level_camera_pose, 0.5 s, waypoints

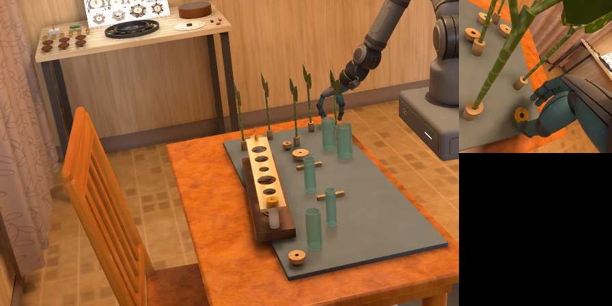R 224 791 1831, -5 100 -7, -85 0 53, 39, tips 13 13 105, 18 64 105, 4 65 105. Base. Camera 845, -5 43 90, 99 11 0
R556698708495600493415500553039t500500500i500500500m500500500 B500500500

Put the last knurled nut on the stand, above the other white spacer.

R556705707499600497407500536039t500501500m500499500
